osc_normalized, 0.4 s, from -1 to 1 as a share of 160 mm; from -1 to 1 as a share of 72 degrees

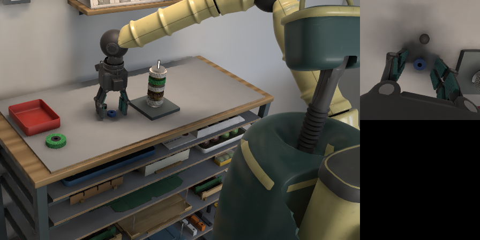R 660 225 33, 0 0 -100, 0 -100 0, 66. Camera -475 658 756, 73 -45 -52, -46 -88 12

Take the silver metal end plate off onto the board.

[0.001, 0.007, 0.284, 0.000, 0.000, 0.000, -0.17]
